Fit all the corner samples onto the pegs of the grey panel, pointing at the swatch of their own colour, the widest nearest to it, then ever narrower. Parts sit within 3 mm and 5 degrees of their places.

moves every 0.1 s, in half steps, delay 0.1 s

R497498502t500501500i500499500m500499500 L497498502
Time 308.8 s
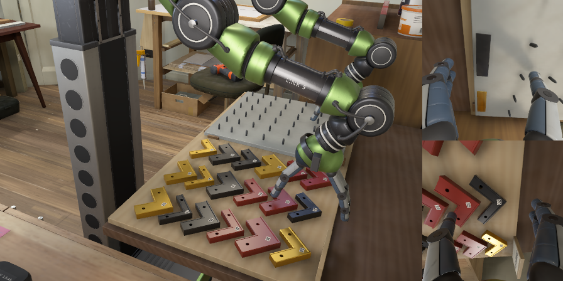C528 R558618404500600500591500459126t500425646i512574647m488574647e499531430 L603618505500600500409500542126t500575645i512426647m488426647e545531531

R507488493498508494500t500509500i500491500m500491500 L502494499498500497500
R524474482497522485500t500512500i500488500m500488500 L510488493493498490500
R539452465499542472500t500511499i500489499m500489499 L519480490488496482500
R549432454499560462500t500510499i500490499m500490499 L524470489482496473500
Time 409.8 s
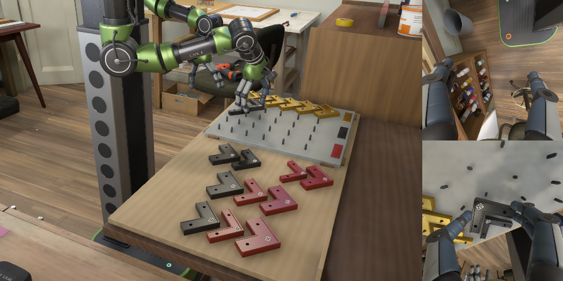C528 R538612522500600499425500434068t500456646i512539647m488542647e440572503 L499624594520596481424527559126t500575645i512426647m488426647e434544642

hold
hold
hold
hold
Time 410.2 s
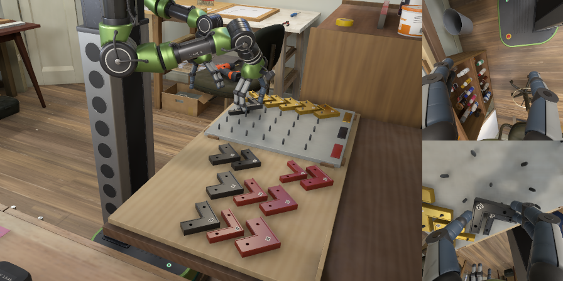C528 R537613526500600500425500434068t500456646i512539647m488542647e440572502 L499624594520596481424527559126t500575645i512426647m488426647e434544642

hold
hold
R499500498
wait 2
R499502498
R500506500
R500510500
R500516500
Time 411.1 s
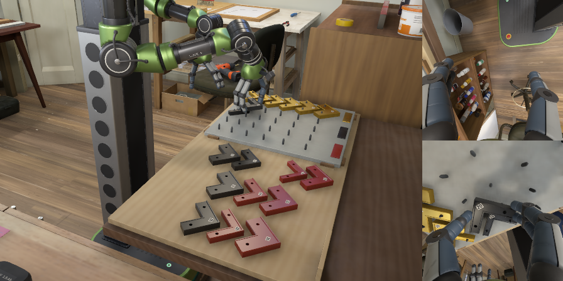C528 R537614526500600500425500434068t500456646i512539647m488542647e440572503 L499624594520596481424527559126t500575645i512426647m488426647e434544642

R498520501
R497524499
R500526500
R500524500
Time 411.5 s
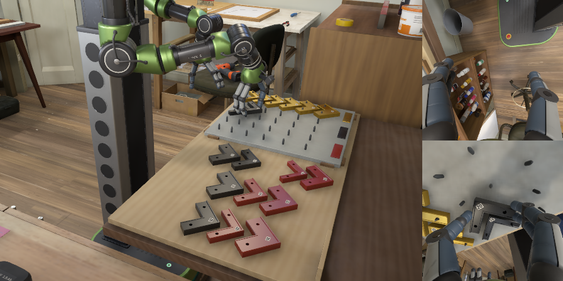C528 R537618526500600500425500434068t500456646i512539647m488542647e439572502 L499624594520596481424527559126t500575645i512426647m488426647e434544642

R500518500
hold
hold
hold
R500500500t500504500i500499500m500496500
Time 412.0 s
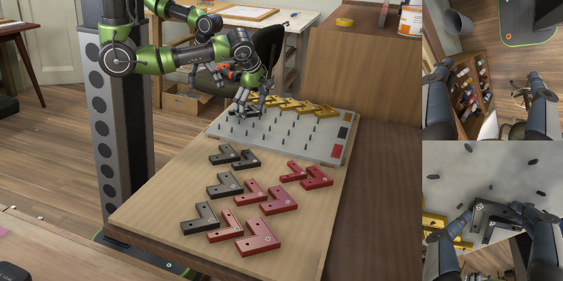C528 R538620526500600500425500434068t500456646i512539647m488542646e439572502 L499624594520596481424527559126t500575645i512426647m488426647e434544642

R500498500t500501500i500500501m500500501
R499494498t500498500i500502500m500501500
R499490498t500497500i500503500m500502500
R499482498t500496500i500504500m500503500
R500474493t500493500i500510500m500507500
R495466467t500496500m500506500
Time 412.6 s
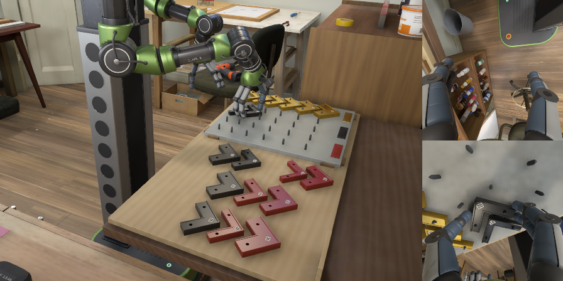C528 R538619526500600500425500434074t500453646i512542647m488545647e439572502 L499624594520596481424527559126t500575645i512426647m488426647e434544642

R492462436500502500500
R486470402
R483482382
R482492371
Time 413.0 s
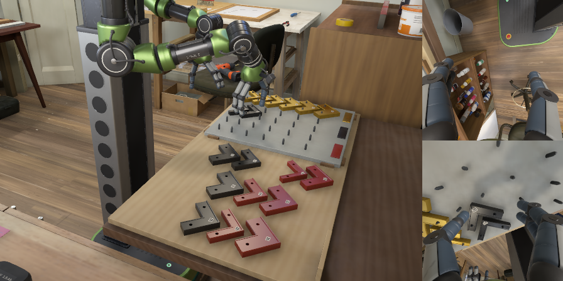C528 R537613517501600500424500435084t500449646i512550647m488550647e438572503 L499624594520596481424527559126t500575645i512426647m488426647e434544642

R485496367500502500500
R486498366
R486500366498502501500
R485500367498502501500
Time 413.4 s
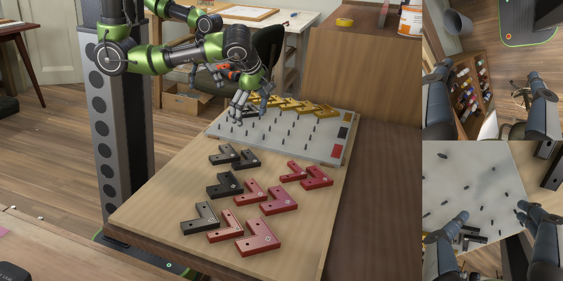C528 R534612495501600501424501435085t500449646i512550647m488550647e438572504 L499624594520596481424527559126t500575645i512426647m488426647e434544642

R482502366
R482500366498502501500
R482500371
R486506383498502501500
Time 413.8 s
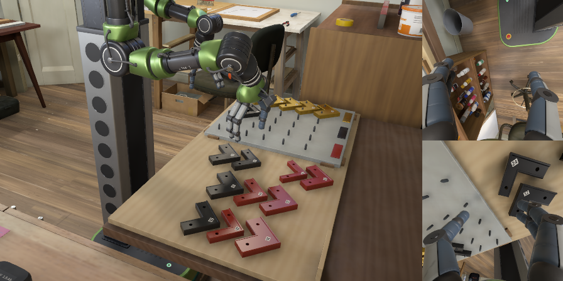C528 R531612472501600501423501436085t500449646i512550647m488550647e443572503 L499624594520596481424527559126t500575645i512426647m488426647e434544642

R489516399
R493524431
R495526460
R496520483
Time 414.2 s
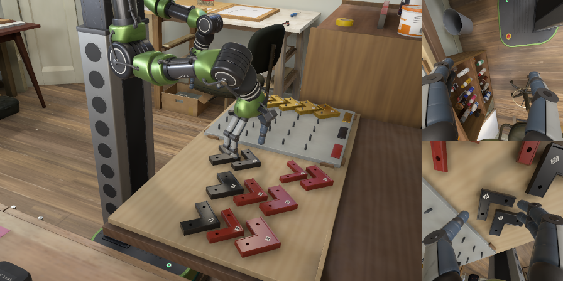C528 R529614454500600501423501437085t500449646i512550647m488550647e450572498 L499624594520596481424527559126t500575645i512426647m488426647e434544642

hold
hold
hold
hold
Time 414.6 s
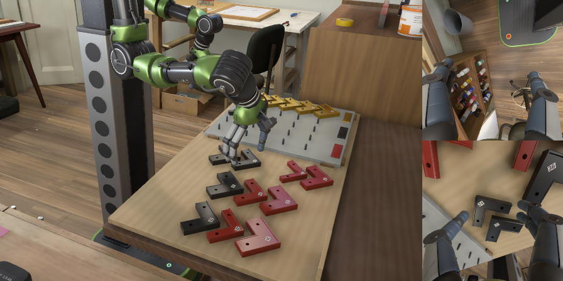C528 R528617452500600500423500437085t500449646i512550647m488550647e450572497 L499624594520596481424527559126t500575645i512426647m488426647e434544642

R501506502500502500500
R503514501
R501524502500502500500
R501526502
R499524503500502500500
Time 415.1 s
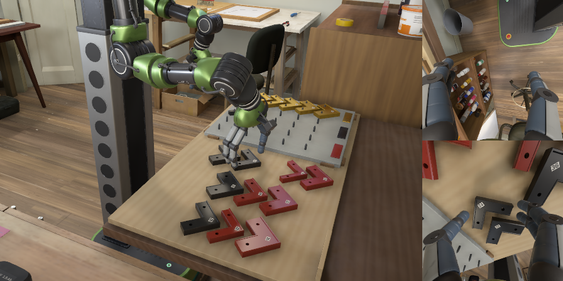C528 R529619452500600500422500437085t500449646i512550647m488550647e450572497 L499624594520596481424527559126t500575645i512426647m488426647e434544642

R499518503
R498512501
R498506501
hold
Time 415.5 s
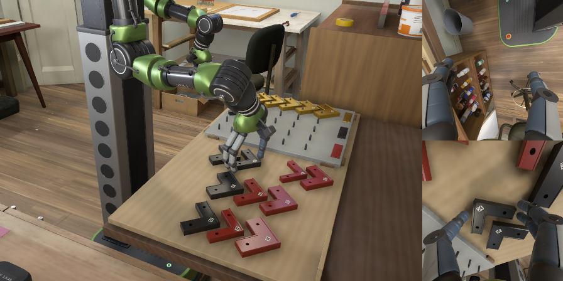C528 R529623453500600500422500438085t500449646i512550647m488550647e450572498 L499624594520596481424527559126t500575645i512426647m488426647e434544642

hold
Rt500503500i500497500m500496500
R500500500t500510500i500490500m500490500
Rt500503500i500498500m500498500
Rt500501500i500499500m500498500
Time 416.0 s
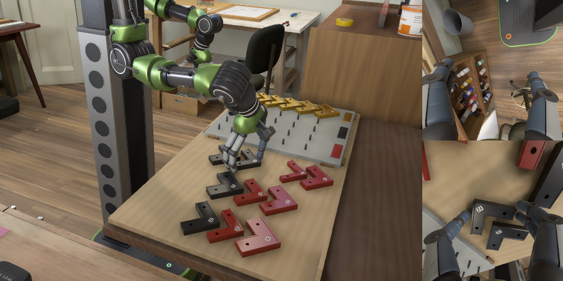C528 R529623453500600500422500438077t500452646i512547647m488547647e450572498 L499624594520596481424527559126t500575645i512426647m488426647e434544642

Ri500496500
Ri500496500m500500499
Ri500496500m500501500
Rt500502500i500499500m500498500
Rt500506499i500497499m500495500
R498496501t500508499i500496499m500494500
R498482501m500494500
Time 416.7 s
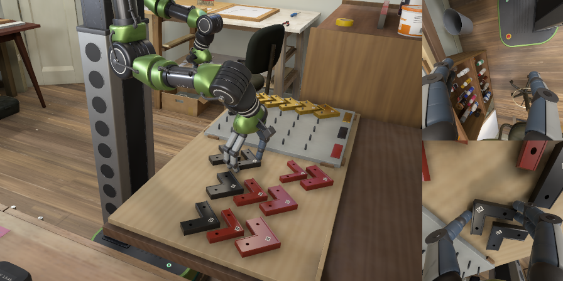C528 R529623452500600500422500438071t500455646i512542647m488545647e450572498 L499624594520596481424527559126t500575645i512426647m488426647e434544642

R499466506t500507500i500496500m500491500
R505446523i500496500
R512438544t500507500m500490500
R520448575i500498500
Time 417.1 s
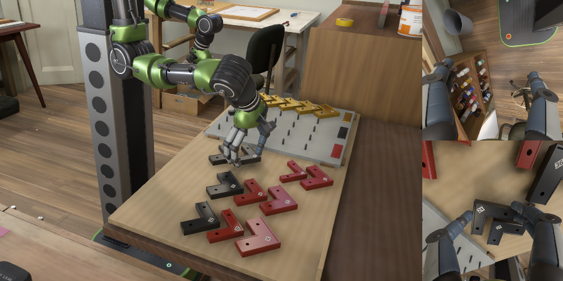C528 R529618453500600500421500438068t500457645i512539646m488545647e449572498 L499624594520596481424527559126t500575645i512426647m488426647e434544642

R527466600
R532484618
R535492623
R535496623
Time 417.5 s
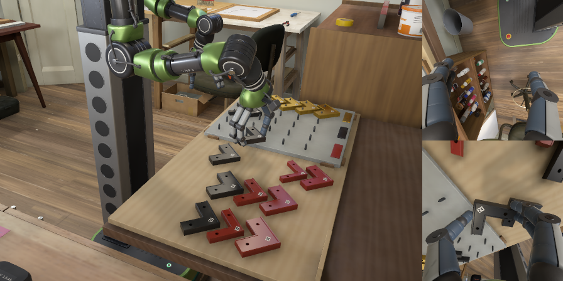C528 R533612468500600500422500438067t500457645i512539646m488545647e447572501 L499624594520596481424527559126t500575645i512426647m488426647e434544642

R536500625
R537500622
R537502622
R535500623
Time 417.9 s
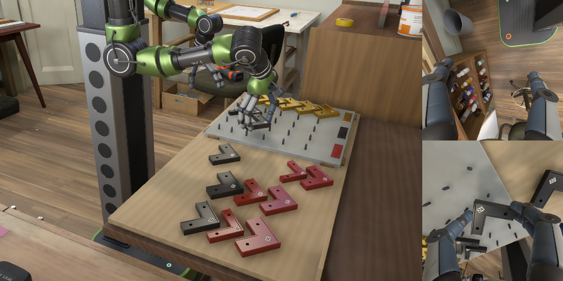C528 R540611489499600499422499438067t500457645i512539646m488545647e445572503 L499624594520596481424527559126t500575645i512426647m488426647e434544642

R533500624
R532500615
R528504601
R520508575
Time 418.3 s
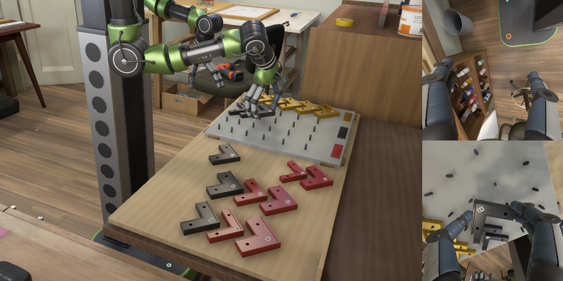C528 R546611510500600499422499438067t500457645i512539646m488545647e447572503 L499624594520596481424527559126t500575645i512426647m488426647e434544642

R513510549
R506508524
hold
hold
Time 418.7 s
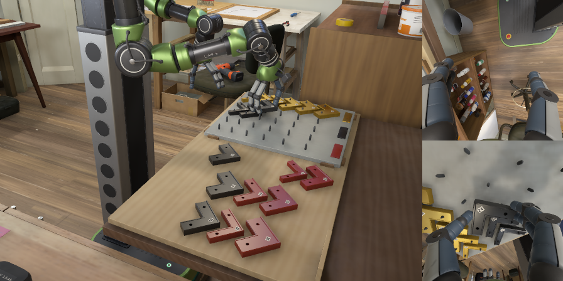C528 R549613520500600500422500438067t500457645i512539646m488545647e450572503 L500624594520596481424527559126t500575645i512426647m488426647e434544642

hold
R499504498
R499508498500498500500
R501514497
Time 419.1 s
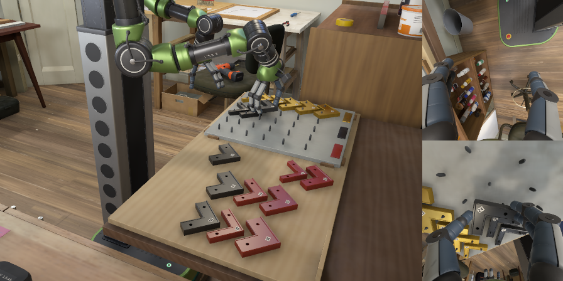C528 R549613521500600500422500438067t500457645i512539646m488545647e450572503 L499624594520596481424527559126t500575645i512426647m488426647e434544642

R501518497
R499522498
R499524498
R497526499
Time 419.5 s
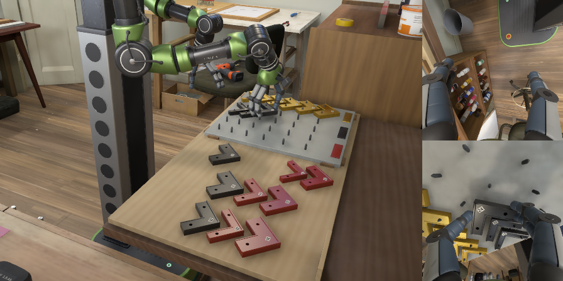C528 R549617520500600500422500437067t500457645i512539646m488545647e450572503 L499624594520596481424527559126t500575645i512426647m488426647e434544642

R500522500
R499516498
hold
hold
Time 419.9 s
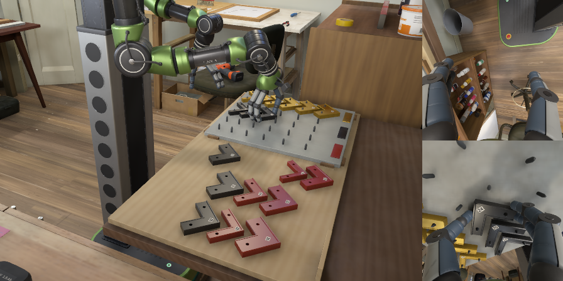C528 R549620520500600500422500437067t500457645i512539646m488545647e450572503 L499624594520596481424527559126t500575645i512426647m488426647e434544642

Rm500492499
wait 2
R498500501t500503500i500499500m500495500
R497496499t500499500i500500501m500500501
R497492499t500498500i500502500m500501500
R499488498t500497500i500503500m500502500
R499480498t500496500i500504500m500503500
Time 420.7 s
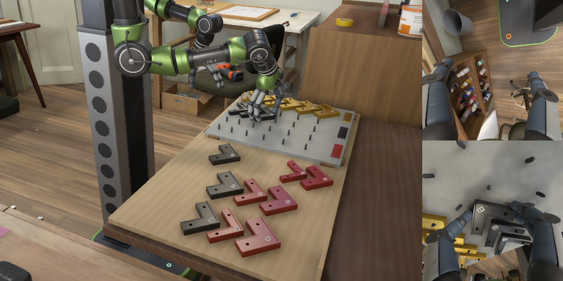C528 R549620520500600500422500437070t500456645i512539647m488546647e450572503 L499624594520596481424527559126t500575645i512426647m488426647e434544642

R497472492t500493500i500511500m500508500
R488464467500498500500t500492500i500512500
R476462437m500504500
R463470407500496500500
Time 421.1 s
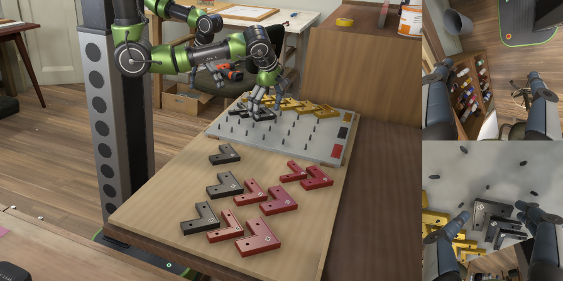C528 R549616519500600500422500437085t500449645i512549647m488552647e450572503 L500624594520596481424527559126t500575645i512426647m488426647e434544642

R454482386500496500500
R451494377500496500500
R448500374498496501500
R448500374498496501500
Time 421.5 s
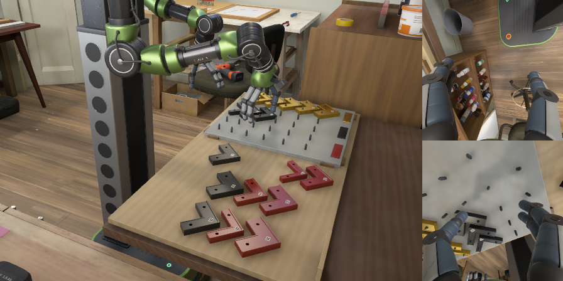C528 R542612501500600501424501436090t500446645i512553647m488553647e444572503 L499624594520596481424527559126t500575645i512426647m488426647e434544642

R449498374498496501500
R450496372498496501500
R451496370498494501500
R452498371
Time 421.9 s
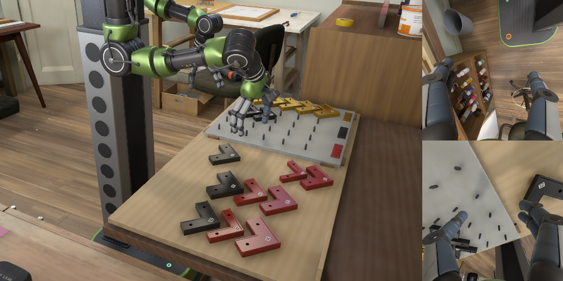C528 R533612480501600501425501434090t500446645i512553647m488553647e443572503 L499624594520596481424527559126t500575645i512426647m488426647e434544642

R452498371498496501500
R453500373498496501500
R453500373498496501500
R453502373498496501500
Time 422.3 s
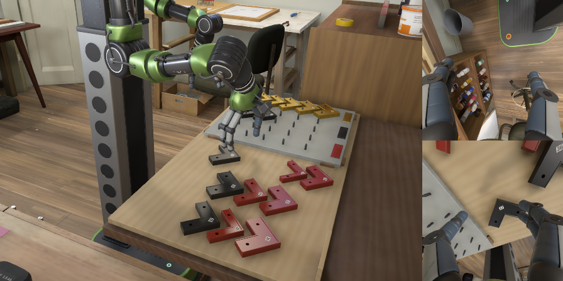C528 R525611458501600501427501432090t500446645i512553647m488553647e447572500 L499624594520596481424527559126t500575645i512426647m488426647e434544642

R451502374498496501500
R451502370498496501500
R448502369498496501500
R448500369498496501500
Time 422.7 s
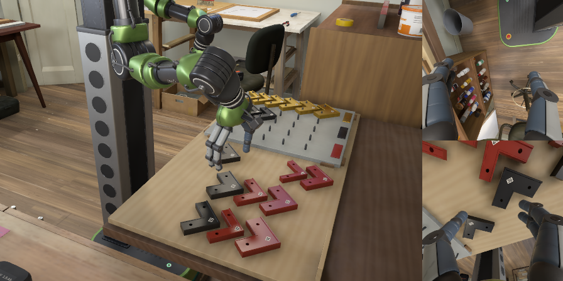C528 R517612437501600500429501430090t500446645i512553647m488553647e452571492 L499624594520596481424527559126t500575645i512426647m488426647e434544642

R449498371498496501500
R450498372498496501500
R452500376498496501500
R458508389498496501500
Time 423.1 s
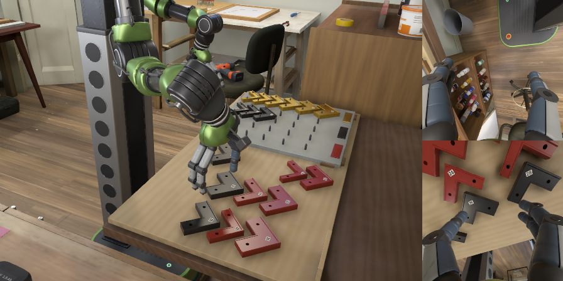C528 R508612414501600500430501428090t500446645i512553647m488553647e456568478 L499624594520596481424527559126t500575645i512426647m488426647e434544642

R464516404498496501500
R473524434498496501500
R484526460
R494518483
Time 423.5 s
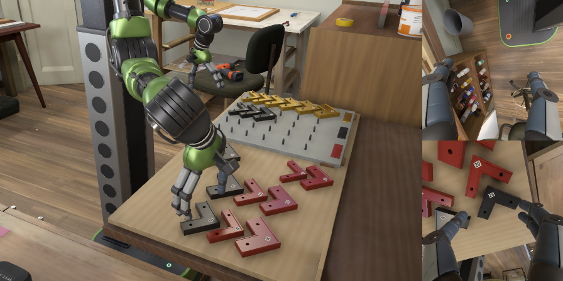C528 R502615397501600500432501427090t500446645i512553647m488553647e458562464 L499624593520596481424527559126t500575645i512426647m488426647e434544642

hold
hold
hold
hold
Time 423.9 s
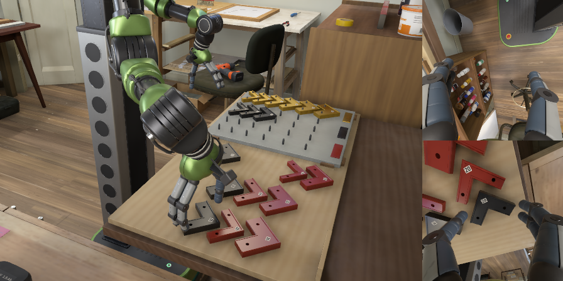C528 R501617395500600500433500426090t500446645i512553647m488553647e458561462 L499624594520596481424527559126t500575645i512426647m488426647e434544642

hold
hold
R499498506
hold
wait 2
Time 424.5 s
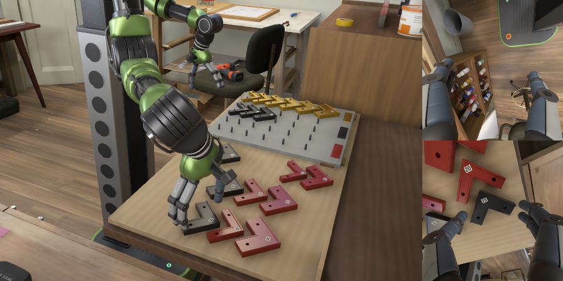C528 R501617395500600500433500426090t500446645i512553647m488553647e458562463 L499624593520596481424527559126t500575645i512426647m488426647e434544642

hold
R500506500
R500514500
R500522500
R500524500
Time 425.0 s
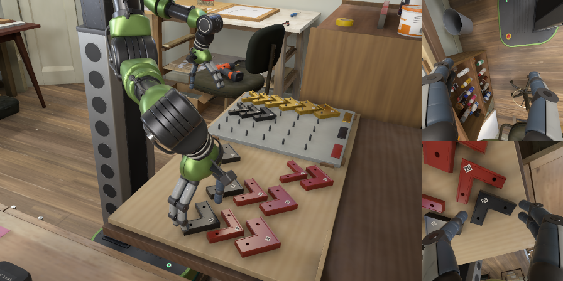C528 R501618395500600500433500426090t500446645i512553647m488553647e458562463 L499624594520596481424527559126t500575645i512426647m488426647e434544642

R498522501
R498518501
hold
R499504503
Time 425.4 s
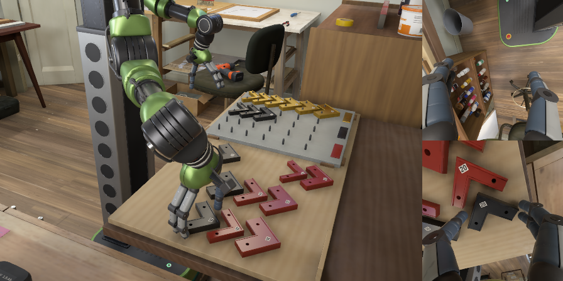C528 R501622395500600500433500426090t500446645i512553647m488553647e458561462 L499624594520596481424527559126t500575645i512426647m488426647e434544642

hold
hold
Rt500509500i500492500m500492500
R500500500t500502500i500499500m500499500
Rt500505500i500496500m500496500
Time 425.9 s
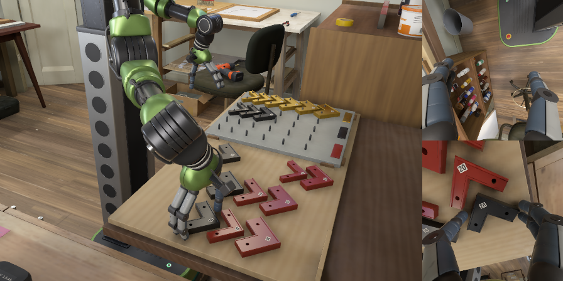C528 R501623395500600500433500426087t500448645i512551647m488552647e458561462 L499624594520596481424527559126t500575645i512426647m488426647e434544642

Rt500505500i500495500m500495500
Rt500505500i500495500m500495500
R499498503t500501500i500495500m500500499
Rt500501500i500499500m500499500
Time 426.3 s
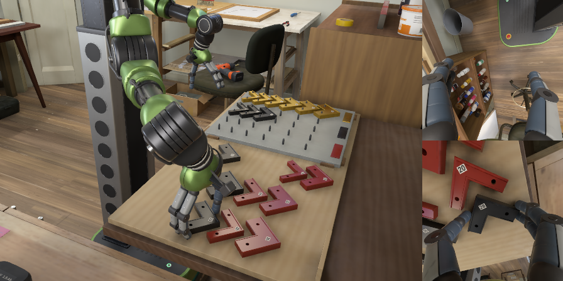C528 R501623394500600500433500426076t500454645i512546647m488548647e458561462 L499624594520596481424527559126t500575645i512426647m488426647e434544642

Rt500505500i500497500m500496500
Rt500508500i500496500m500494501
Rt500507500
Rt500507500i500495500m500492500
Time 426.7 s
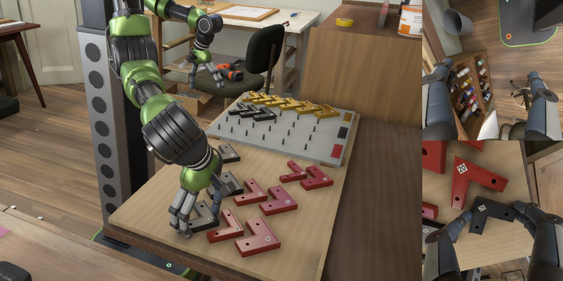C528 R501623395500600500433500426073t500456646i512543647m488547647e458561462 L499624594520596481424527559126t500575645i512426647m488426647e434544642

R499496503
R499480503m500491499
R502462506
R511442524500502500500
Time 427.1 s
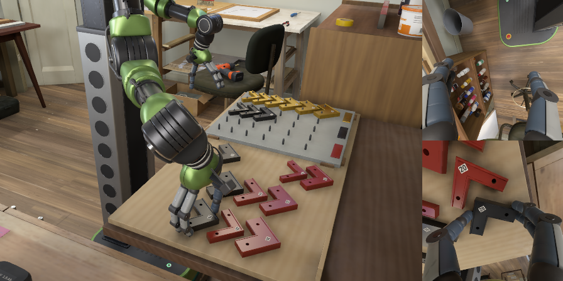C528 R501622395500600500433500426071t500456646i512541647m488547647e458561462 L499624593520596481424527559126t500575645i512426647m488426647e434544642

R523434547498504501500
R540446579
R552466602501502502500
R559484619
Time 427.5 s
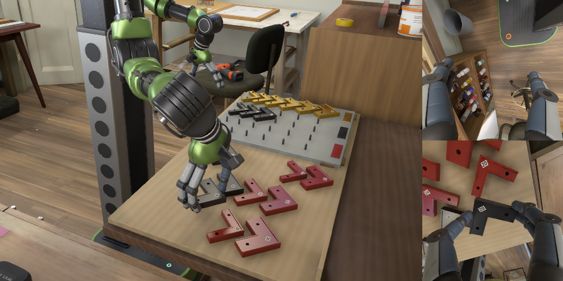C528 R505612403500600499431499427071t500456646i512541647m488547646e458564468 L499624593520596481424527559126t500575645i512426647m488426647e434544642

R557492623502502499500
R555496624
R555496624502504499500
R557498623
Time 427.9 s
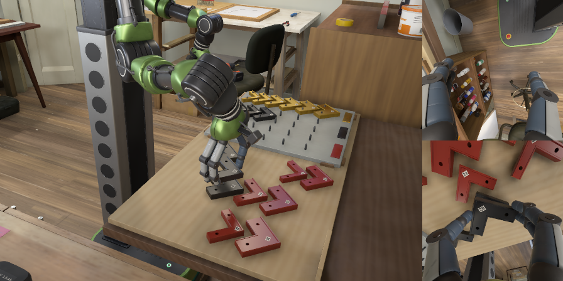C528 R515611424500600499431499428071t500456646i512541647m488547646e457568481 L500624594520596481424527559126t500575645i512426647m488426647e434544642

R559500624502504499500
R559502624
R560500625
R562500624502502499500
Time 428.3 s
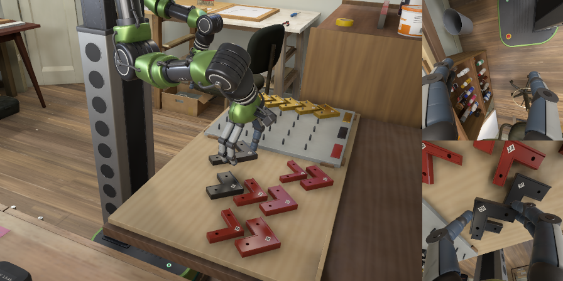C528 R526611444500600499429499429071t500456646i512541647m488547646e454571491 L499624594520596481424527559126t500575645i512426647m488426647e434544642

R562500624502504499500
R564502623
R561502623502504499500
R561500623
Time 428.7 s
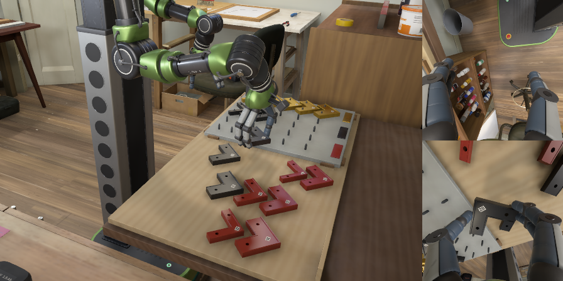C528 R537611466499600500428499431071t500456646i512541647m488547646e452571497 L499624594520596481424527559126t500575645i512426647m488426647e434544642

R561498623501504497500
R560498625
R559498626
R559500626502502499500
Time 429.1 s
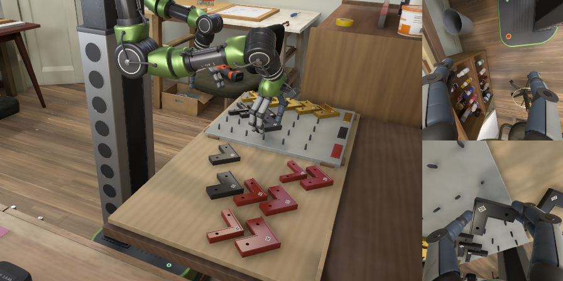C528 R547611486500600499427499432071t500456646i512541647m488547646e453571500 L499624594520596481424527559126t500575645i512426647m488426647e434544642

R558500622502504499500
R554502613
R547504598
R536508574502502499500
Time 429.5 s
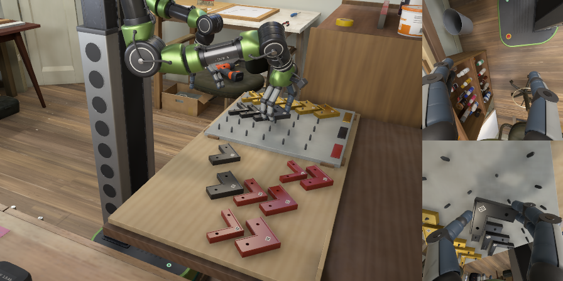C528 R557611507499600500426499433071t500456646i512541647m488547646e459571501 L500624594520596481424527559126t500575645i512426647m488426647e434544642

R523512550
R512508526
hold
R501500502
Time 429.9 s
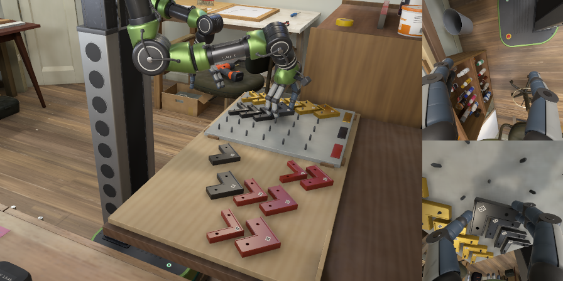C528 R561613515499600500425500434071t500456646i512541647m488547646e463570503 L500624594520596481424527559126t500575645i512426647m488426647e434544642

hold
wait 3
R496500498
hold
hold
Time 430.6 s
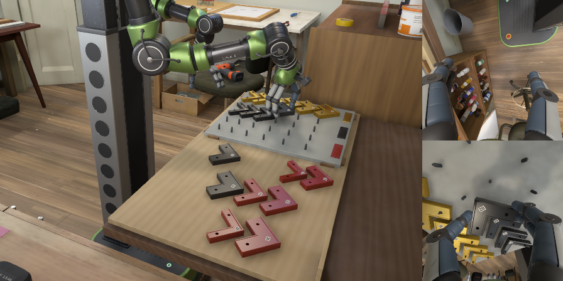C528 R561613515500600500425500434071t500456646i512541647m488547646e463570503 L500624594520596481424527559126t500575645i512426647m488426647e434544642

R499498498
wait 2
R499502498
R498506501499502498500
R498512501
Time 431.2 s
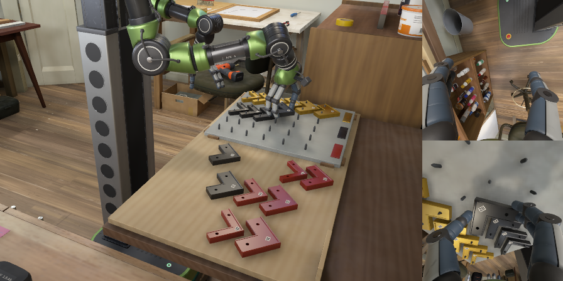C528 R561613515500600500425500434071t500456646i512541647m488547646e463570503 L500624594520596481424527559126t500575645i512426647m488426647e434544642

R498518501
R497524499
R500526500
R500526500
